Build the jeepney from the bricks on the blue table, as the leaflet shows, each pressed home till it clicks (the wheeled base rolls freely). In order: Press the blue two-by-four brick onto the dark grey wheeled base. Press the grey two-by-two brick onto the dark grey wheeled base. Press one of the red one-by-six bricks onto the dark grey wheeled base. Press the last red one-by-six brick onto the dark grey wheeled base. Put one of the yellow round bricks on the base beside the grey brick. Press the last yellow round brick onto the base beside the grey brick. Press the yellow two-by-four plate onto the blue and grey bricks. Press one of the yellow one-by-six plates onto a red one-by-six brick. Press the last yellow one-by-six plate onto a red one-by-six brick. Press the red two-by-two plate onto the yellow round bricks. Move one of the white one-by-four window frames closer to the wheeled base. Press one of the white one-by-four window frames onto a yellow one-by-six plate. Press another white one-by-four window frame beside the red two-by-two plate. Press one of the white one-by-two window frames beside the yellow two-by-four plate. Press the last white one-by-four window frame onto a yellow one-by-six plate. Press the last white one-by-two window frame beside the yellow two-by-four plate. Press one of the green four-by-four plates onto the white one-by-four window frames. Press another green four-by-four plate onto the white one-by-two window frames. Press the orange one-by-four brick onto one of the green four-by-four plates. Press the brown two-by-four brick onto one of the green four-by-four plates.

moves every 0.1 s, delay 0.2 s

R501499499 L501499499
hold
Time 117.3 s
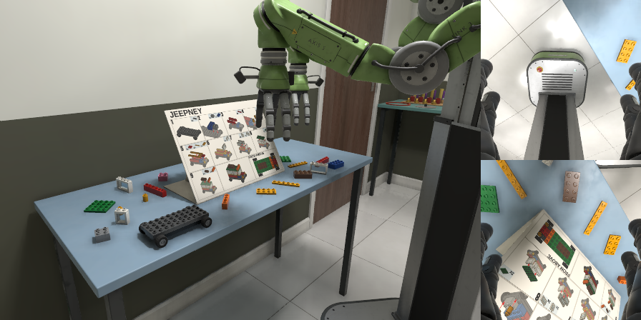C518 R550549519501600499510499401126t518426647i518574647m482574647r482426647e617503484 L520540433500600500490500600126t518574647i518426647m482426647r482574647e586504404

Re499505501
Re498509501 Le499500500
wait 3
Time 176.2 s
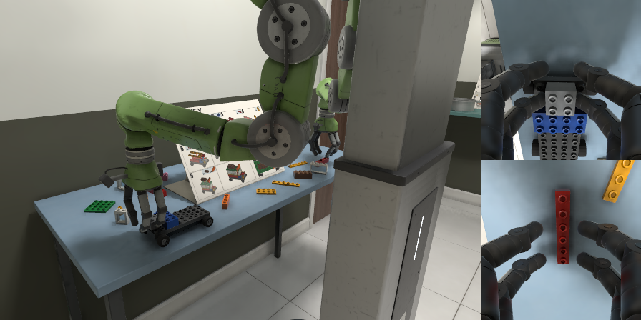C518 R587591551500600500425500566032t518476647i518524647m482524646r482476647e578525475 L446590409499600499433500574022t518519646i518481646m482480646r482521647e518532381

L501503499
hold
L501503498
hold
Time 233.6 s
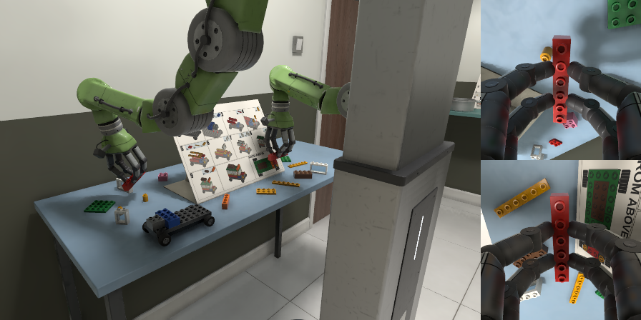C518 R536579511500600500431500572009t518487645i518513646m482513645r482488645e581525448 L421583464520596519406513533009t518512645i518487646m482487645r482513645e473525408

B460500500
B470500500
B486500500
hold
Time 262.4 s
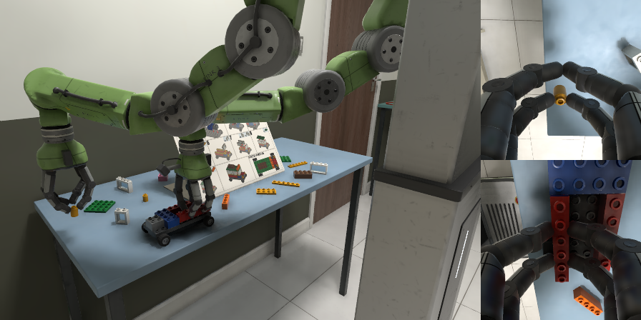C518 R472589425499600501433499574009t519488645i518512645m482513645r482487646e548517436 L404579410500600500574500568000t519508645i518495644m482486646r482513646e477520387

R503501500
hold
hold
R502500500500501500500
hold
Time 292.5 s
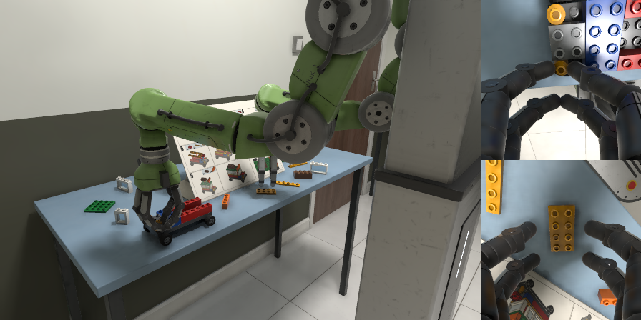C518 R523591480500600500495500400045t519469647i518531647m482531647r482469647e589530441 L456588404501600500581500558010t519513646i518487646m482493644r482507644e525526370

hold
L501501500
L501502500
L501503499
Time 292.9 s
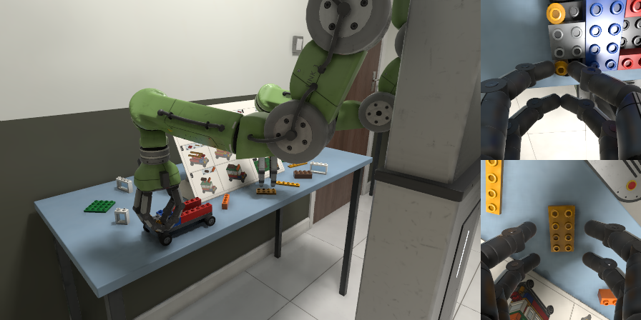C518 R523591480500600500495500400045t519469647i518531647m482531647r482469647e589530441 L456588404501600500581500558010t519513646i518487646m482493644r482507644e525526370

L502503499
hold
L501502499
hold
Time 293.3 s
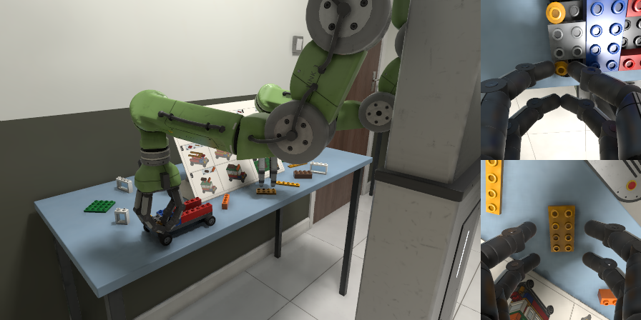C518 R523591480500600500495500400045t519469647i518531647m482531647r482469647e589530441 L456589404501600500581500558010t519513646i518487646m482493644r482507644e525526370

hold
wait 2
L501500499
hold
L500499499t500495498i500507497m500502499r500498499
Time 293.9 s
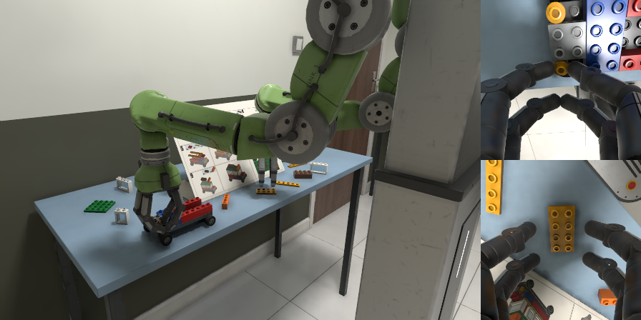C518 R523591480500600500495500400045t519469647i518531647m482531647r482469647e589530441 L456589404501600500581500558010t519513646i518487646m482493644r482507644e525526370

Lt500498499i500502499m500501500r500499500
Lt500501500i500499500m500499500r500501500
Lt500502500i500499500m500498500r500502500
Lt500502500i500498500m500498500r500502500
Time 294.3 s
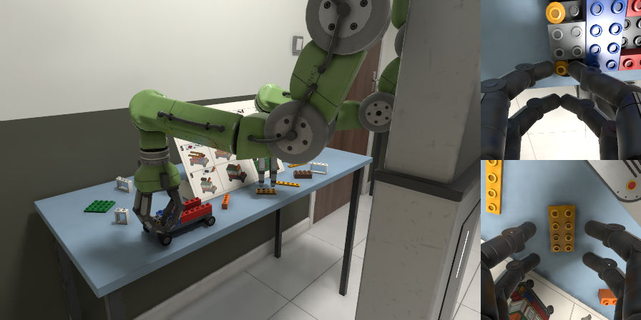C518 R523591480500600500495500400045t519469647i518531647m482531647r482469647e589530441 L456589404501600500581500558012t519514647i518485646m482493644r482507644e525526370

Lt500502500i500498500m500497500r500503500
Lm500498500r500502500
Lm500496501r500504501
Lm500495502r500505502
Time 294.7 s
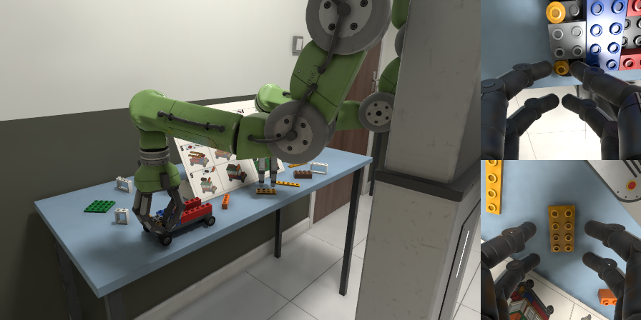C518 R523591480500600500495500400045t519469647i518531647m482531647r482469647e589530441 L456589404501600500581500558016t519516647i518483646m482490644r482510644e525526370

Lm500495502r500505502
Lm500496502r500504502
Lm500497501r500503501
hold
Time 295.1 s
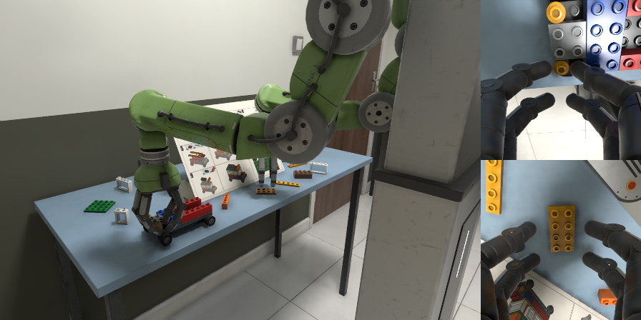C518 R523591480500600500495500400045t519469647i518531647m482531647r482469647e589530441 L456589404501600500581500558017t519516647i518483646m482485646r482515646e525526370

L501499500
L501497500
L500495500
L500493499t500503500i500497500m500497500r500503500
L499488498
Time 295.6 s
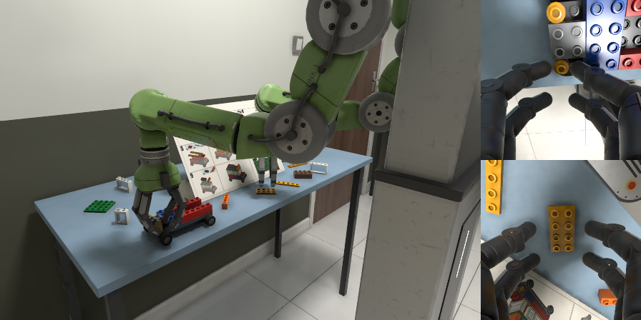C518 R523591480500600500495500400045t519469647i518531647m482531647r482469647e589530441 L456588404501600500581499558017t519516647i518483646m482484646r482517647e525526370

L498483498
L495480498t500506500i500494500m500494500r500506500
L491480497t500503500i500498500m500497500r500503500
L481484497500498500500t500507500i500493500m500493500r500507500
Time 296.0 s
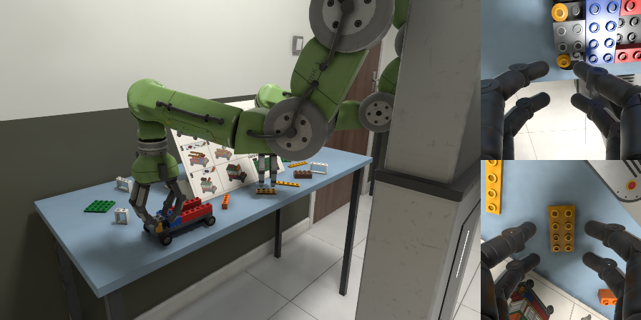C518 R523591480500600500495500400045t519469647i518531647m482531647r482469647e589530441 L455582403501600500581500558024t519520647i518480646m482480646r482520647e524525370

L471489498500497500500t500502500i500498500m500497500r500503500
L464494499500497500500t500505500i500495500m500495500r500505500
L461496499500497500500t500502500r500502500
L461497499500497501500t500503500i500496500m500496500r500504500
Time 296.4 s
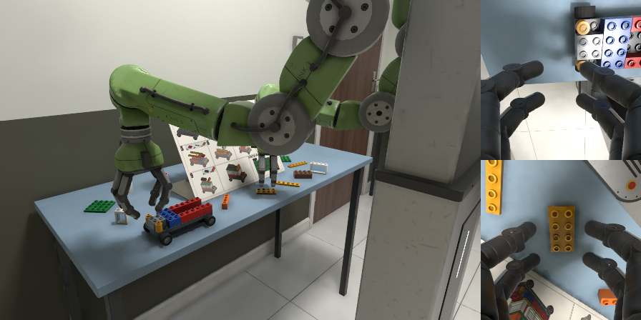C518 R523591480500600500495500400045t519469647i518531647m482531647r482469647e589530441 L444577402501600500579499561034t519525647i518475647m482475647r482525647e515524375

L461497499500497501500t500502500
L462498499500497501500t500503500i500497500m500498500r500503500
L462497499500497501500m500498500r500502500
L465498499500497501500t500502500i500498500
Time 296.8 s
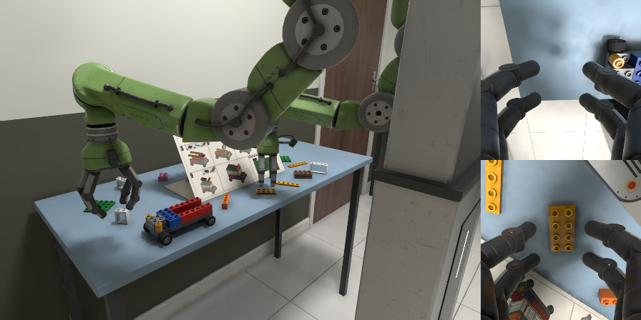C518 R523591480500600500495500400045t519469647i518531647m482531647r482469647e589530441 L427576402501600500576499564042t519529647i518471647m482471647r482529647e499523379

L469498499500497501500r500501500
L477498499
L486498499
L494498499
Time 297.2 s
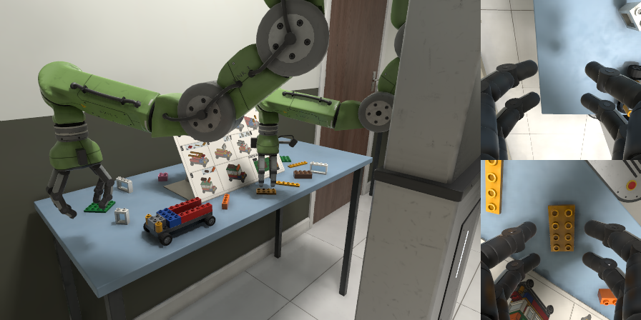C518 R522591480500600500495500400045t519469647i518531647m482531647r482469647e589530441 L413576402501600500574499567045t519531647i518469647m482470647r482530647e487520382

hold
hold
hold
L506500501t500499500i500501500m500501500r500499500
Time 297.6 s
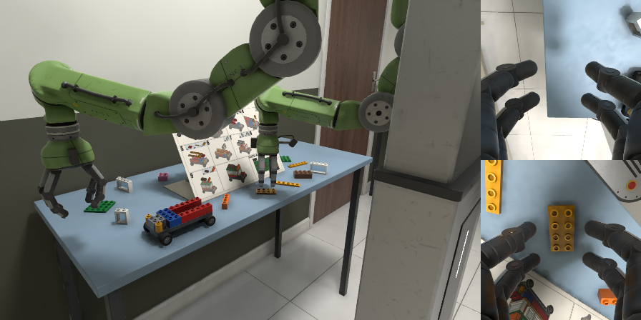C518 R523591480500600500495500400045t519469647i518531647m482531647r482469647e589530441 L411576402500600500574500567045t519531647i518469647m482470647r482530647e486520382

L512501501t500497500i500503500m500503500r500497500
L521501500m500503499r500497499
L529501500t500494498i500509498m500509498r500491498
L536502501t500496500i500504500m500504500r500496500
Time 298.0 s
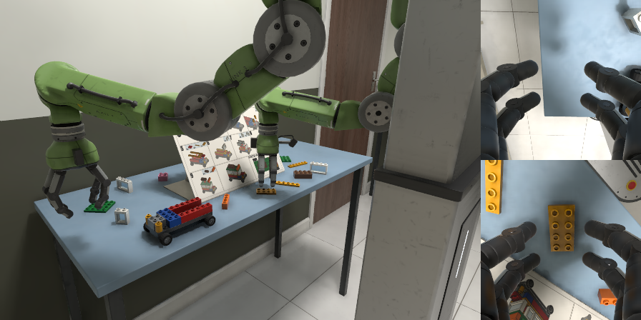C518 R522591480500600500495500400045t519469647i518531647m482531647r482469647e589530441 L416576402500600500574500567041t519528647i518471647m482472646r482528647e490521381

L540503501500501500500t500493500i500507500m500506501r500494501
L541503500t500497501i500503501
L540503500500501499500t500494500i500506500m500506500r500494500
L540504500500501499500t500495500m500505500r500495500
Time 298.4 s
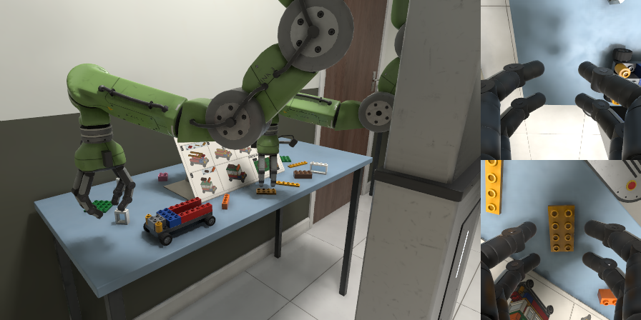C518 R523591480500600500495500400045t519469647i518531647m482531647r482469647e589530441 L432577402499600500575500567028t519522646i518478646m482478647r482522647e505524378

L540505500t500495500i500505500m500505500r500495500
L540504500500501499500t500496500i500504500m500505500r500495500
L538505501t500495500i500504500m500505500r500495500
L528508501t500495500i500504500m500505500r500495500
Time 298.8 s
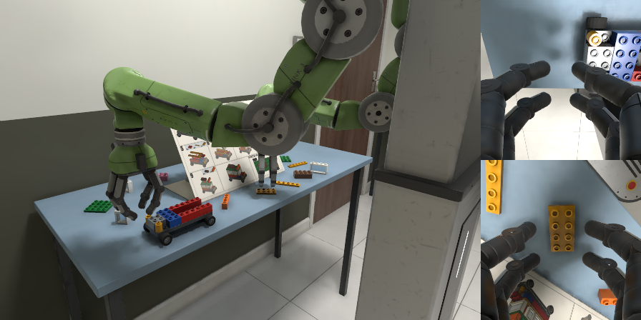C518 R523591480500600500495500400045t519469647i518531647m482531647r482469647e589530441 L448579402500600500575500566017t519516646i518483646m482483647r482517647e519524373

L516511500t500495500i500504500m500505500r500495500
L507511500t500495500i500504500m500505500r500495500
L503510500t500495500i500504500m500505500r500495500
L500506500t500495500i500504500m500505500r500495500
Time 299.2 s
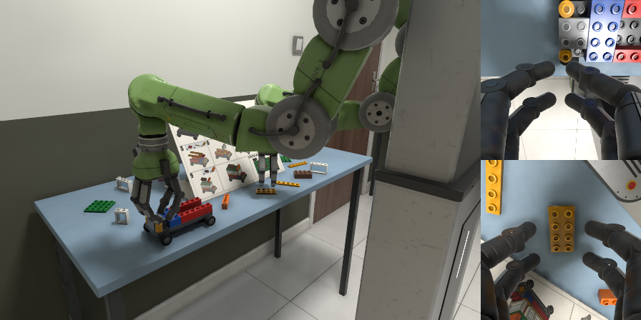C518 R523591480500600500495500400045t519469647i518531647m482531647r482469647e589530441 L457583403501600500576500565005t519510646i518488646m482490647r482510647e526525369

L500504500t500495500i500504500m500505500r500495500
Li500505500m500504500r500496500
Li500505500
L501499499i500502499m500504498r500496498
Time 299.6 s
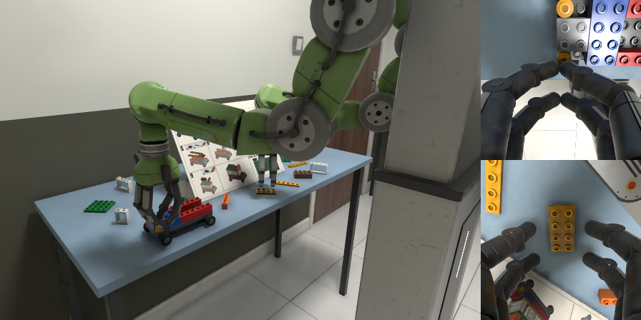C518 R523591480500600500495500400045t519469647i518531647m482531647r482469647e589530441 L456585403501600500576499565000t519505647i518491647m482493647r482507647e525525369

Lt500494498i500507497m500509496r500491496
Lt500492497i500509496m500512495r500488495
Lt500492496i500511495m500512494r500487494
Lt500494497i500509496m500510496r500489496
L501500501r500490496
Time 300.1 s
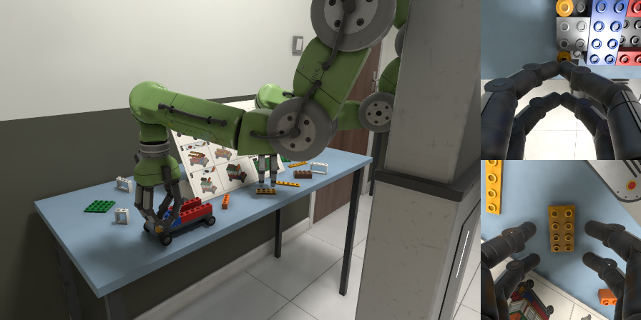C518 R523591480500600500495500400045t519469647i518531647m482531647r482469647e589530441 L457585403501600500576499565000t519504647i518492647m482494647r482506647e526525369

Lt500494497i500510496m500511495r500489495
L500499502i500509496m500511495
L500499502
L500500503
hold
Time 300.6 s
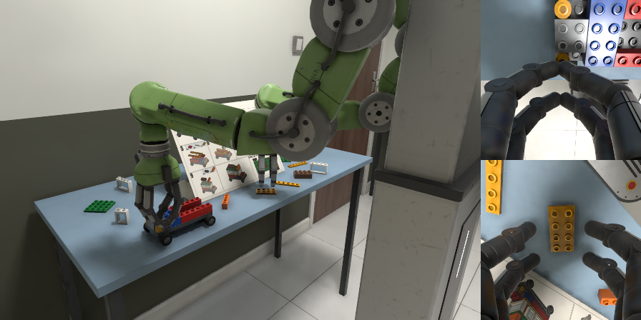C518 R523591480500600500495500400045t519469647i518531647m482531647r482469647e589530441 L456585404501600500576500565000t519504646i518492647m482494647r482505647e525525369

L501500502
L501501501i500510496
L501502500
L500503499
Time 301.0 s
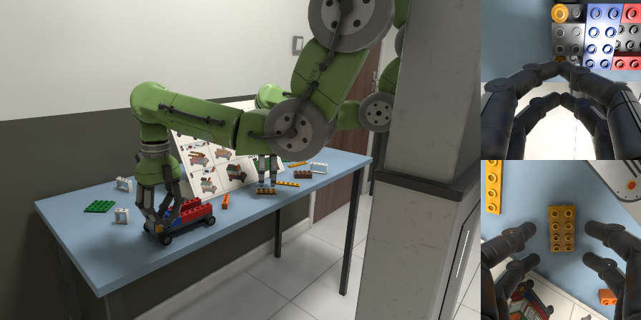C518 R523591480500600500495500400045t519469647i518531647m482531647r482469647e589530441 L457585405501600500576500565000t519504646i518492647m482494647r482505647e525526369

L500503499
L501503500
L501503500
L501503499
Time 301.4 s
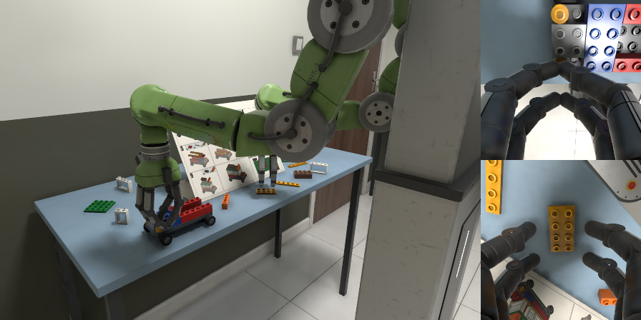C518 R523591480500600500495500400045t519469647i518531647m482531647r482469647e589530441 L456587405501600500576500565000t519504646i518492647m482494647r482505647e525526369

L501504499m500512495r500489495
Lr500488495
Lt500493497i500511495m500512494r500488494
L501505499
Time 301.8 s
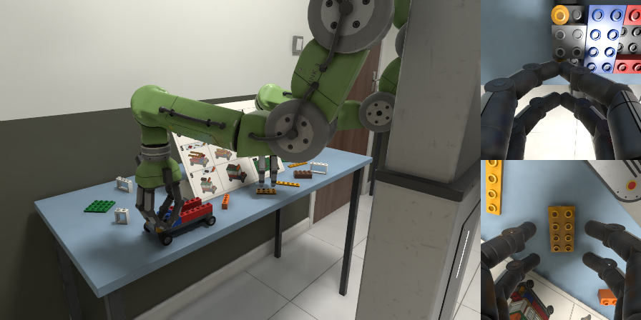C518 R523591480500600500495500400045t519469647i518531647m482531647r482469647e589530441 L456587405500600500576500565000t519504646i518492646m482494647r482505647e525526369

hold
hold
Li500511496
L501504499
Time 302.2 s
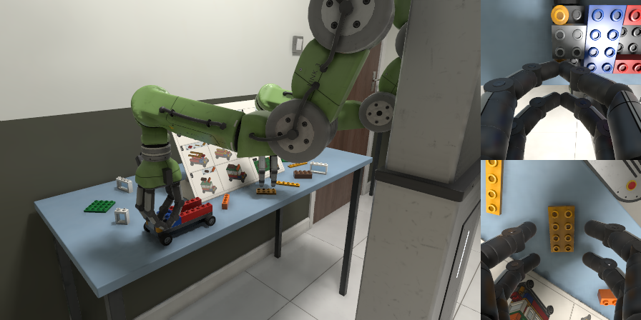C518 R523591480500600500495500400045t519469647i518531647m482531647r482469647e589530441 L456587405500600501576500565000t519503646i518492646m482494647r482505647e525526369

L501503499
L501502499
L502501499
L502498499
L501495499
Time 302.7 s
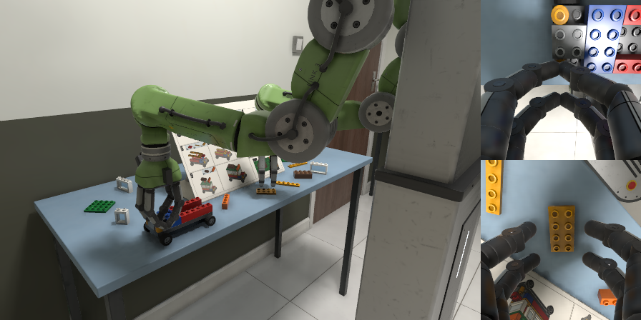C518 R523591480500600500495500400045t519469647i518531647m482531647r482469647e589530441 L456587405500600500576500565000t519504646i518492646m482494647r482505647e525526369

L500491498t500494497i500509496m500511495r500490495
L499488497t500500499i500504498m500504498r500496498
L498487497t500505500i500499499m500498499r500503499
L498488498t500511500i500493500m500491500r500509500
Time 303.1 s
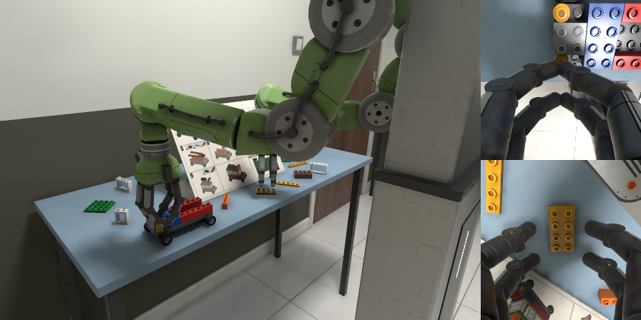C518 R523591480500600500495500400045t519469647i518531647m482531647r482469647e589530441 L456584404500600500576500565000t519504647i518492647m482494647r482506647e525525370

L498490498t500505500i500497500m500496499r500504499
L499493498t500507500i500493501m500492500r500508500
L499496499
L500498499
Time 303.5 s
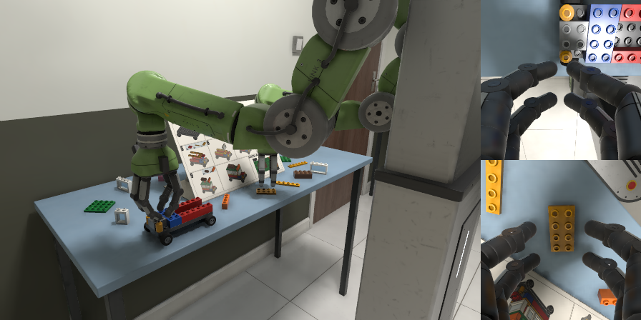C518 R523591480500600500495500400045t519469647i518531647m482531647r482469647e589530441 L455579403501600500576499565008t519513647i518488646m482488646r482512646e524524370

Li500498500
hold
hold
L496499500t500501500i500499500m500499500
L490499500t500503500i500497500m500497500r500502500
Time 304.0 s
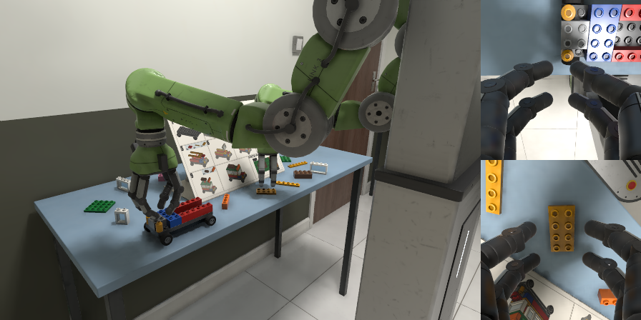C518 R523591480500600500495500400045t519469647i518531647m482531647r482469647e589530441 L455579403501600500576500565015t519516646i518484647m482484646r482516647e524524370

L482498501
L475498501500499500500i500497500r500503500
L469497502500498501500t500503500i500497500m500497500r500504500
L466496501500498501500i500497500
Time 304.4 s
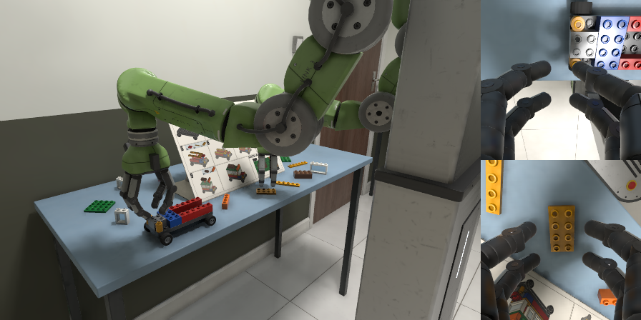C518 R523591480500600500495500400045t519469647i518531647m482531647r482469647e589530441 L448579403501600500575499566021t519519646i518482647m482482646r482518647e518524373

L465496501500498500500t500504500i500496500m500495500r500505500
L464496501500498500500m500497500r500502500
L465496501500498501500t500505500i500495500m500495500r500505500
L466496501500498501500t500502500i500497500m500498500r500502500
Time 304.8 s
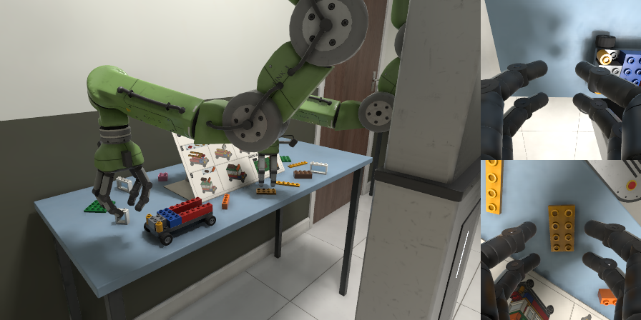C518 R523591480500600500495500400045t519469647i518531647m482531647r482469647e589530441 L433577404501600500573499568028t519522646i518478647m482478647r482523647e504523378

L466496501500498501500t500505500i500495500m500495500r500505500
L465496501500498501500t500502500i500497500m500497500r500503500
L468497501t500505500i500495500m500495500r500505500
L472497501501499501500t500502500i500498500m500498500r500502500
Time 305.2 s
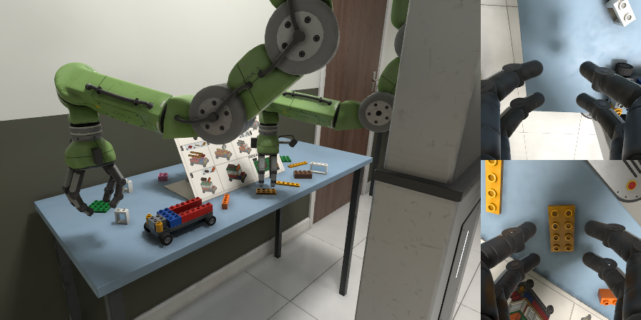C518 R523591480500600500495500400045t519469647i518531647m482531647r482469647e589530441 L418576405501600500571499570037t519527647i518473647m482473647r482527647e490521382

L480497501501499501500t500504500i500497500m500496500r500503500
L488498500500499501500t500502500r500502500
L495498500m500498500
hold
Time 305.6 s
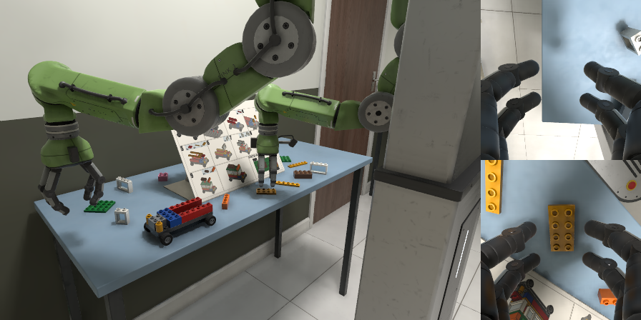C518 R523591480500600500495500400045t519469647i518531647m482531647r482469647e589530441 L408576405501600500570499571045t519531647i518470647m482469647r482530647e482518384

hold
hold
hold
Ri500501500
Rt500493502i500507502m500506502r500493502
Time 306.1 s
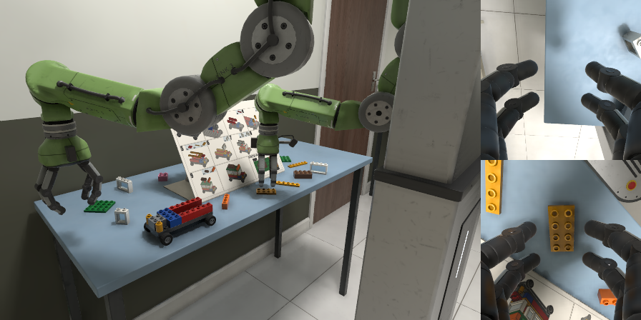C518 R523591480500600500495500400045t519469647i518531647m482531647r482469647e589530441 L408576406500600500570500571045t519531647i518470647m482469647r482530647e482518384

Rt500482503i500520503m500520503r500480503
Rt500469502i500530502m500533502r500470502
Rt500464498i500536498m500533499r500464498
Rt500476497m500526496r500474496
Rt500487498i500515497m500514497
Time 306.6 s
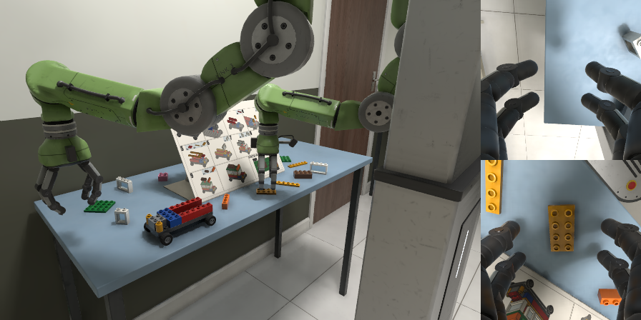C518 R523591480500600500495500400103t519440650i518559650m482560650r482441650e589530441 L408576406500600500570500571045t519531647i518470647m482469647r482530647e482518384

Rt500494498m500507498r500494498
hold
Rt500501499i500499500m500498500r500501500
R501500500t500503500i500498500m500498500
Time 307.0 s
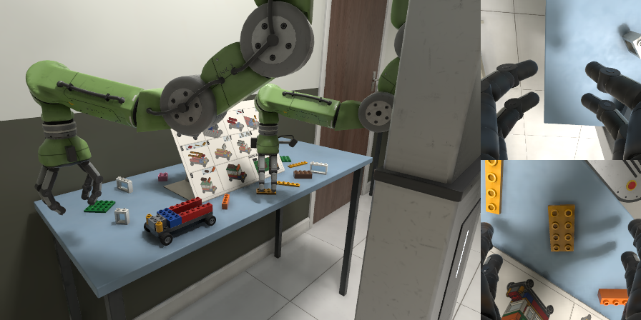C518 R523591480500600500495500400126t519425647i518574647m482574647r482426646e589530441 L408576406500600500570500571045t519531647i518470647m482469647r482530647e482518384

R501501500t500505500i500498500m500498500r500503500
R501503500t500506500i500496500m500496500r500505500
R501504499t500507500i500494500m500493500r500507500
R501504499t500511500i500489500m500489500r500511500
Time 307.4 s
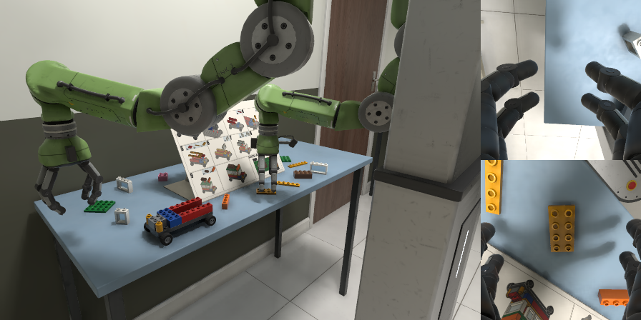C518 R523592480500600500495500400124t519430647i518571647m482571647r482430647e589530441 L408576406500600500570500571045t519531647i518470647m482469647r482530647e482518384

R501505500t500509500i500490500m500489500r500511500
R501505500t500508500i500490500m500489500r500511500
R500505500t500505500i500490500m500489500r500511500
R500504499t500505500i500490500m500489500r500511500
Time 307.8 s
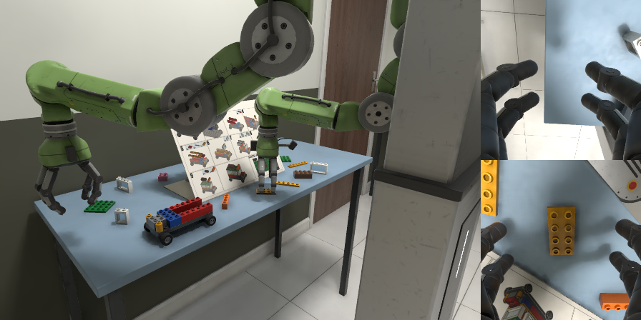C518 R523594480500600499495500400101t519442647i518559647m482558647r482443647e589531441 L408576406500600500570500571045t519531647i518470647m482469647r482530647e482518384

R501504499t500505500i500490499m500489499r500511498
R501505499t500507500i500490498m500489495r500511494
R501505500t500508500i500489493m500489490r500512489
R501505500t500508499i500488488m500487485r500512486
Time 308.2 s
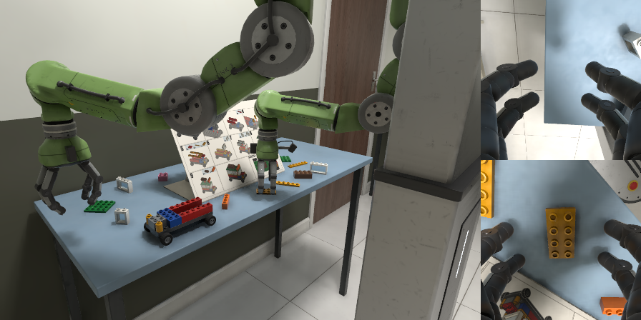C518 R522596480500600500495500400082t519449647i518547646m482544646r482456645e589531441 L408576406500600500570500571045t519531647i518470647m482469647r482530647e482518384

R501504500t500508495i500488486m500489488r500510489
R500502499t500509492i500491490m500497494r500504494
R500501499t500509489i500497495m500497498r500503498
Rt500511489i500502500
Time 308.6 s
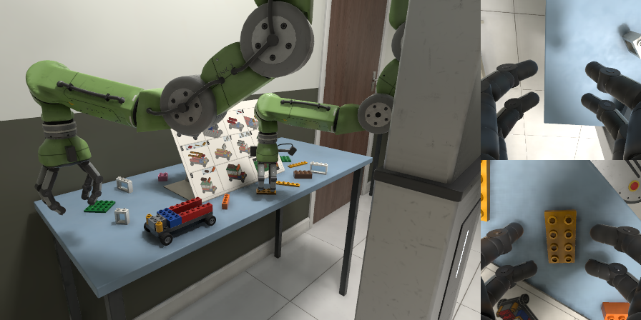C518 R522598480500600500495500400056t519460642i518531632m482530631r482470631e589531441 L408576406500600500570500571045t519531647i518470647m482469647r482530647e482518384

R501500500t500509498i500496499m500492497r500508498
Rt500497503i500498499m500499499r500501500
Rt500498499
Rt500501495m500503501
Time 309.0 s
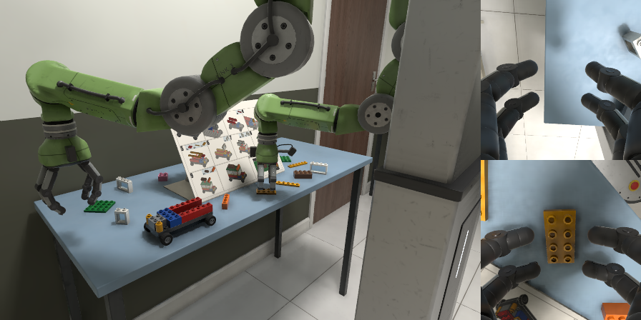C518 R522598480500600500495500400044t519469636i518529631m482526630r482474630e589531441 L408576406500600500570500571045t519531647i518470647m482469647r482530647e482518384

Rt500505494
Rt500503498i500494498m500495498r500505498
R501501500t500500499i500500501m500501500r500499500
R501502500t500501499i500501500m500501500r500499500
R501503500t500501499m500502501
